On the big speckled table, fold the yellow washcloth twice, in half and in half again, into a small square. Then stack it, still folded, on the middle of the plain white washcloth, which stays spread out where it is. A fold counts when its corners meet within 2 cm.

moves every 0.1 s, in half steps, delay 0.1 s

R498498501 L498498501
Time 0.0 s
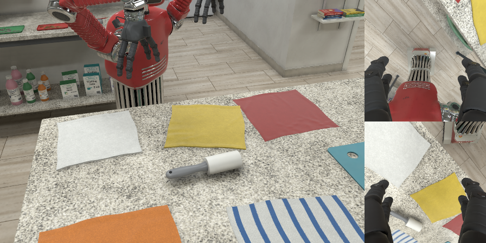C533 R460613503500600500554500584126t518426647i518574647m482574647r482426647e395574548 L523600593500600500446500416126t518574647i518426647m482426647r482574647e518567671

R502500496t500504500i500496500m500496500r500504500
R509502488499500498500t500507500i500493500m500493500r500507500
R516506481498498497500t500510500i500490500m500490500r500510500
R519510477497498495500t500510500i500490500m500490500r500510500
R521512473497498495500t500509500i500490500m500490500r500510500 L498496501
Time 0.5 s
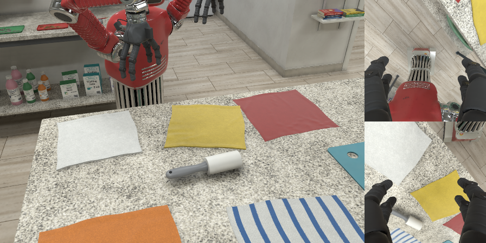C533 R464614499502600499553500585111t518437647i518563647m482563647r482437647e398575546 L523600593500600500446500416126t518574647i518426647m482426647r482574647e519567671

R524514467497498495500t500507500i500489500m500489500r500511500
R526518465497498495500t500505500i500489500m500489500r500511500
R529522463496498493500t500505500i500489500m500489500r500511500
R530524461496498493500t500506500i500489500m500489500r500511500
R532528460496498493500t500507500i500489500m500489500r500511500
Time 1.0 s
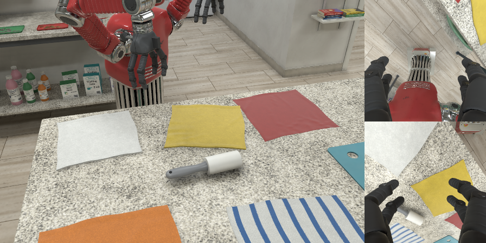C533 R470619491506600497552499585087t518446647i518549647m482549647r482451647e403577543 L523600593500600500446500416126t518574647i518426647m482426647r482574647e518567671

R533532459496498493500t500508500i500489500m500489500r500511500
R532534460496498493500t500509500i500489500m500489500r500511500
R532536460496498493500t500509500i500489500m500489500r500511500
R530536461495498491500t500509500i500495500m500495500r500505500
R528540464495498491500t500509500i500495500m500495500r500505500
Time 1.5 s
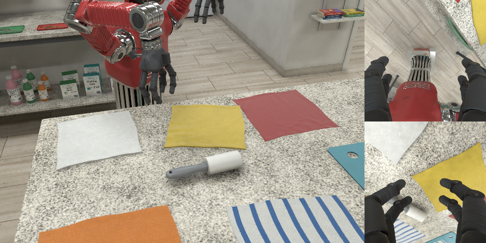C533 R480629479512599494550499587057t518460647i518532647m482532647r482468647e412583537 L523600593500600500446500416126t518574647i518426647m482426647r482574647e518567671

R524542467496498493500t500509500
R522542470496498493500t500505500
R519542474496498493500t500502499i500497499m500497499r500503499
R515540479496498493500t500503500i500500499m500500499r500500499
R513538483496498493500
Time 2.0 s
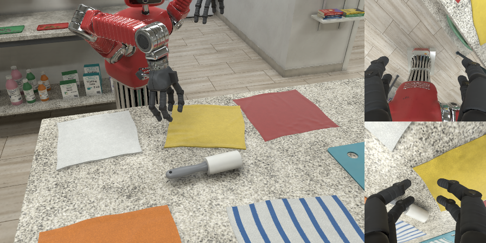C533 R486641471518598491548499588045t518468647i518529646m482529646r482471646e416588533 L523600593500600500446500416126t518574647i518426647m482426647r482574647e518567671

R512538485496498493500t500502500i500501500m500501500r500499500
R509538488496498493500
R505534490496498493500
R503530493497498495500e487518489
R502528496497498495500
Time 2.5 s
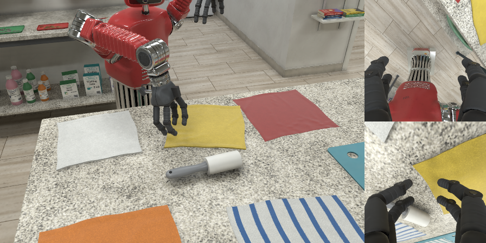C533 R488650468523597488547500588044t518470647i518530646m482530646r482470646e415591531 L523600593500600500446500416126t518574647i518426647m482426647r482574647e518567671

R501526497497498495500
R500522500
R500520500
R500516500499500498500
R499512498
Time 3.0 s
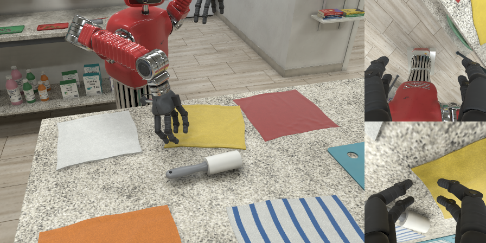C533 R489658467526596487546500589044t518470647i518530646m482530646r482470646e412595529 L523600593500600500446500416126t518574647i518426647m482426647r482574647e518567671

R498506501
hold
hold
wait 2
R498496501
R497494502
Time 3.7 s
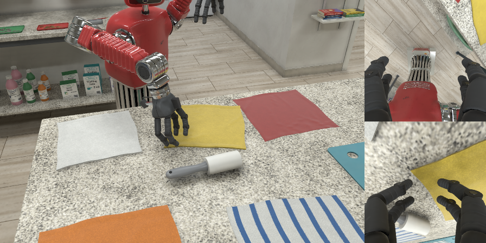C533 R489659467526596487546500589044t518470647i518530646m482530646r482470646e412595529 L523600593500600500446500416126t518574647i518426647m482426647r482574647e518567671

hold
R498494501
hold
hold
R499500503
R499512505
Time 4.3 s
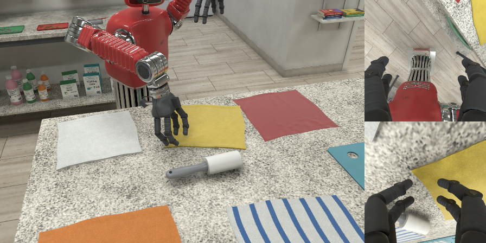C533 R489658467526596487546500589044t518470647i518530646m482530646r482470646e412595529 L523600593500600500446500416126t518574647i518426647m482426647r482574647e518567671

R499524505
R499520503
R500512500
R500506500
R500504500t500502500i500499500m500499500r500501500
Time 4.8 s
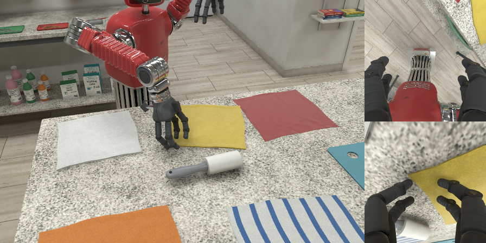C533 R489663468526596487546500589044t518470647i518530646m482530646r482470646e411596528 L523600593500600500446500416126t518574647i518426647m482426647r482574647e518567671

R501506502t500503499i500496499m500496499r500504499
R501504506t500511497i500485496m500484496r500516496
R501504506t500521493i500471491m500471490r500529490
R501504506t500527489i500463484m500463483r500537483
R501502506t500522491i500470486m500471486r500529486
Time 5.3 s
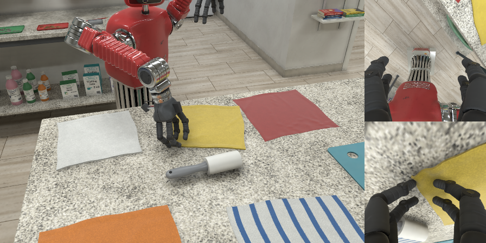C533 R490664469526596487546500589009t518486642i518511641m482510641r482490641e412596528 L523600593500600500446500416126t518574647i518426647m482426647r482574647e519567671

R502498508t500514496i500483493m500484494r500516494
R502500508t500511497i500487496m500489497r500511497
R504504507t500510497i500488496m500490497r500510497
R504506507t500512496i500485494m500487495r500513495
R504506507t500515494i500481491m500483492r500517492
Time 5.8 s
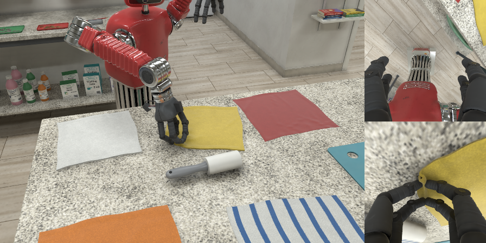C533 R491664470526596486546500589002t518489643i518507641m482506641r482494641e412595529 L523600593500600500446500416126t518574647i518426647m482426647r482574647e518567671

R502506508t500519492i500477488m500479488r500521488
R504508510t500521490i500475486m500476486r500524486
R504506510t500522489i500474484m500475485r500525485
R504506510t500523488i500473483m500474484r500526484
R502506511
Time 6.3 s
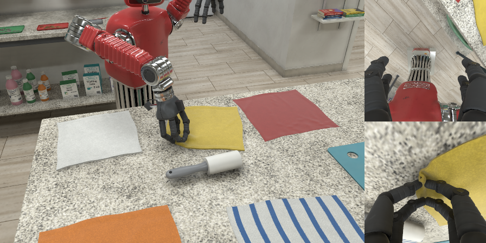C533 R492664471525596486546501589001t518489644i518506642m482505642r482495642e412594529 L523600593500600500446500416126t518574647i518426647m482426647r482574647e519567671

R502506511
hold
hold
hold
hold
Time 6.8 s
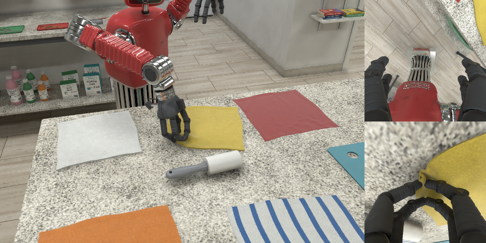C533 R492664473526596486546501589001t518489644i518506642m482505642r482495642e412594529 L523600593500600500446500416126t518574647i518426647m482426647r482574647e519567671

hold
R499488505503498501500
R499466510502494503500
R500442516500486504500t500521489i500475485m500477486r500523486
R500428526501480509500t500515494i500483492m500484493r500516493
R501422539502476511500t500509497i500491497m500492497r500508497
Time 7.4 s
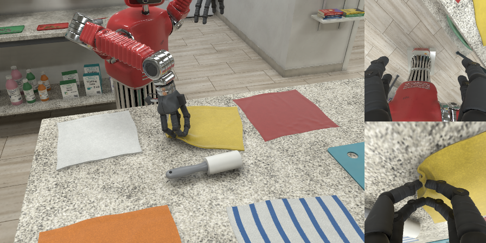C533 R492658474524596488541501591001t518489644i518506642m482505642r482495642e412592530 L523600593500600500446500416126t518574647i518426647m482426647r482574647e518567671

R505424553503474512500i500490496
R503446573503472512500t500510496i500488495m500490496r500510496
R502472588502472515500t500511496
R501504591502470515500
R504528587502470515500t500514494i500483493m500485493r500515493e496494505
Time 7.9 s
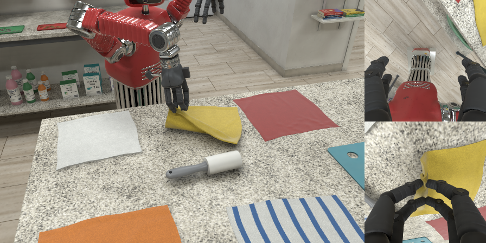C533 R493644490515599494519503598002t519489645i518507644m482506644r482494644e413584536 L523600593500600500446500416126t518574647i518426647m482426647r482574647e518567671

R502544576504472514500t499513494i500484493m500486493r500514493
R500550566504474514500t499512495i500486494m500488495r500512495
R501546556503476512500t499513494i500484493m500486494r500514494
R502540546504478510500t500512495i500486494m500488495r500512495
R501532532501484506500e507516489
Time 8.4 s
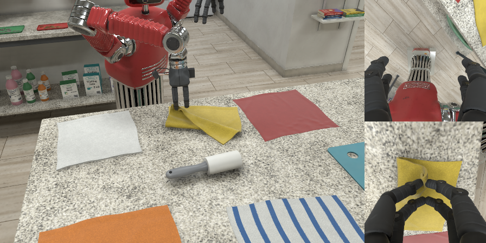C533 R494655510503600499493501600002t519490646i518507644m482505644r482494644e415583536 L523600593500600500446500416126t518574647i518426647m482426647r482574647e518567671

R500526526500488504500m500487494r500513494e501524483
R499512514501494502500t499513494i500485493
hold
hold
hold
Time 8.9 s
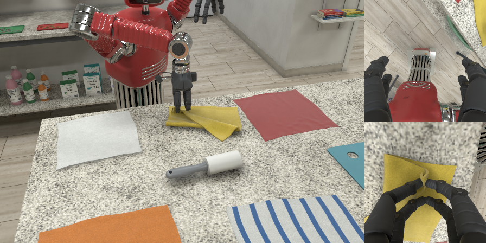C533 R494660514500600500485500599002t519490646i518507645m482505644r482494644e415586534 L523600593500600500446500416126t518574647i518426647m482426647r482574647e518567671

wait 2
R497502514500502500500
R495506526500504500500
R496506528500504500500
R496504521500504500500
R497502511t499508496i500491496m500493496r500507496
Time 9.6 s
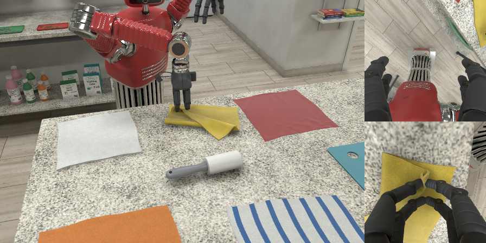C533 R494661518500600500487500599002t519490646i518507645m482505644r482494644e415586535 L523600593500600500446500416126t518574647i518426647m482426647r482574647e518567671

R499500505t499499499i500502500m500504500r500496500
Rt499493500i500510502m500512502r500489502
Rt500493500i500511502m500512502r500488502
Rt500493501i500511502r500491502
Rt500497501i500505501
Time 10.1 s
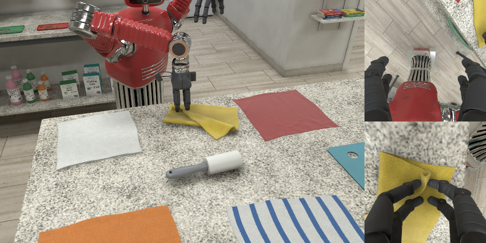C533 R493662519500600500488500599017t518483646i518516646m482516646r482485646e415585535 L523600593500600500446500416126t518574647i518426647m482426647r482574647e518567671

Ri500501500
R498494501500502500500t500499500i500501500m500502500r500497500
R502474496499508498500t500495500i500504500m500506500r500494500
R510454489499514494500t500492500i500508500m500509500r500491500
R526440477498520492500e508494505
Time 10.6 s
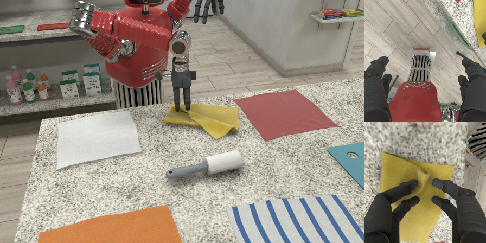C533 R495658518502600499494501600029t518477647i518522647m482522646r482478646e415584536 L523600593500600500446500416126t518574647i518426647m482426647r482574647e518567671

R541440463499522491500r500495500e525508494
R562448444498526489500e550512493
R576458433497528488500e566520490
R581474429495530489500e576532486
R582486427497530488500e583540487
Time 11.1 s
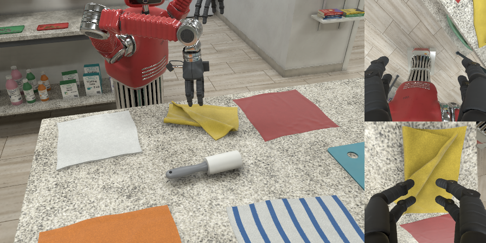C533 R509646506509600497514502599038t518473647i518527647m482527646r482473647e423586535 L523600593500600500446500416126t518574647i518426647m482426647r482574647e518568671

R578500429497530488500e580546489
R573508435497530488500e575544496
R563518445495530489500e567538502
R552526454495526489500
R537532465495522489500
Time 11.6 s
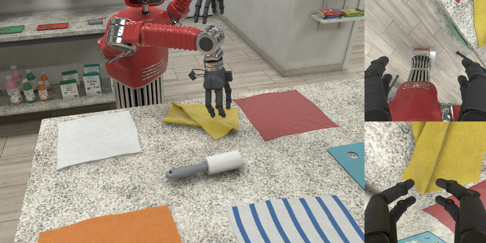C533 R529650488518598491542501591038t518473647i518527647m482527646r482473647e447599533 L523600593500600500446500416126t518574647i518426647m482426647r482574647e518567671

R525534475496520490500
R515532486497514495500
R509526495
R502514499
hold
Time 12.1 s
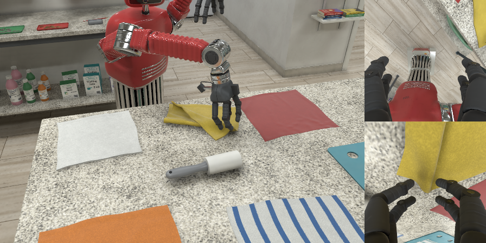C533 R533657484520597488551500586038t518473647i518527647m482527646r482473647e450602533 L523600593500600500446500416126t518574647i518426647m482426647r482574647e518567671

hold
hold
R487494489499508498500
R474492476499516498500
R465498470500522500500
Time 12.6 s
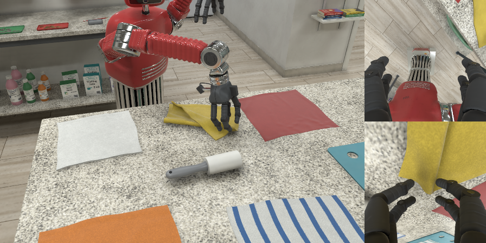C533 R530657481520597486555500583038t518473647i518527647m482527646r482473647e448602532 L523600593500600500446500416126t518574647i518426647m482426647r482574647e518567671

R465510470502526499500
R475520478500522500500
R483520487500516500500
R492512498
hold
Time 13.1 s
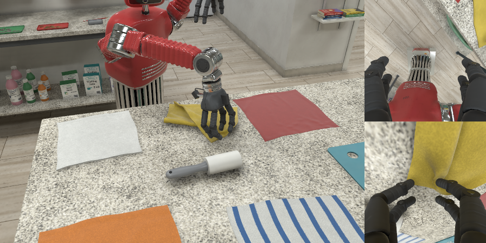C533 R525661476518597484568500574038t518473647i518527647m482527646r482473647e445602531 L523600593500600500446500416126t518574647i518426647m482426647r482574647e518567671

hold
hold
hold
R500502500
R500504500
R500504500
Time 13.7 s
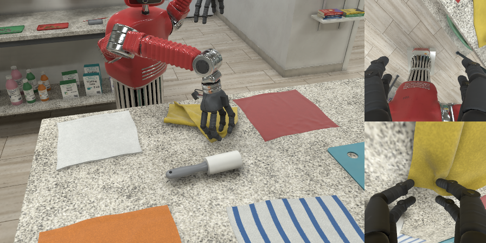C533 R525662476518597484568500574038t518473647i518527647m482527646r482473647e445602530 L523600593500600500446500416126t518574647i518426647m482426647r482574647e518567671

R500502500t500502500i500498500m500499500r500502500
R501502502t500503499i500497499m500497499r500504499
R502502503t500510497i500487497m500487497r500513497
R503502505t500519493i500475491m500474491r500526491
R503502505t500526488i500465483m500465483r500535483
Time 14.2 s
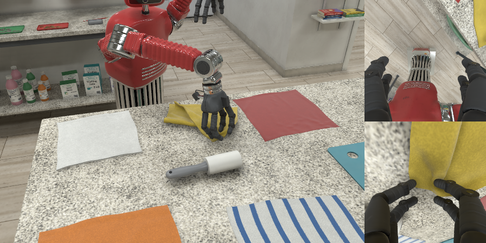C533 R525663477518597484568500574024t518480645i518520645m482520645r482480645e446603531 L523600593500600500446500416126t518574647i518426647m482426647r482574647e518567671

R503502505t500523490i500469484m500470484r500530484
R504500507t500516493i500478490m500481491r500518491
R504500507t500515494i500480491m500483493r500517492
R504500507t500517493i500477489m500481491r500519491
R506502506t500520491i500475486m500478488r500523488
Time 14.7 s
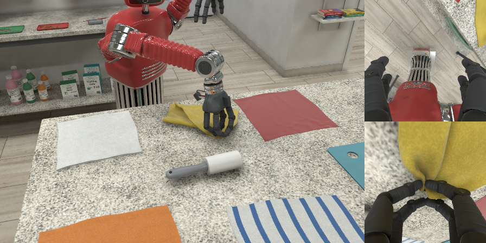C533 R527663478518597484568500574002t518489643i518507642m482505641r482495641e446603531 L523600593500600500446500416126t518574647i518426647m482426647r482574647e518567671

R507504507t500521489i500474485m500477486r500524486
R507504507t500522489i500473484m500476486r500524485
R505504509m500475485r500525484
R504506507
R504506507t500522488i500472483
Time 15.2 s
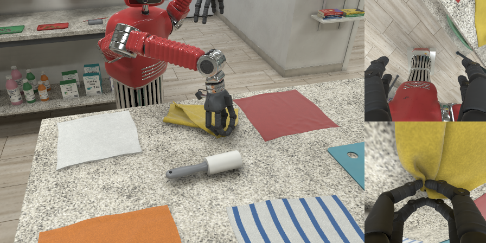C533 R528663479518597484568500573001t518490644i518507642m482505641r482495641e447602531 L523600593500600500446500416126t518574647i518426647m482426647r482574647e518567671

hold
hold
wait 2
R503490505498498501500e498500501
R505474511494494501500e492498498
R508460516488490503500e489490502
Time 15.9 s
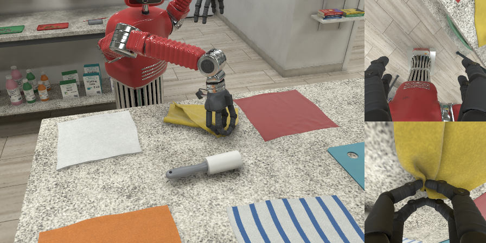C533 R529662480517597483567501574001t518490644i518507642m482505641r482495641e447602531 L523600593500600500446500416126t518574647i518426647m482426647r482574647e518567671

R507450524483486503500t500522488m500474485e492484502
R514448534480482505500e494478509
R516454542480480505500m500474484e494482506
R521460550478476506500t500523488i500471483r500526484e493488504
R522472555476476507500t500523487i500471482e498492504
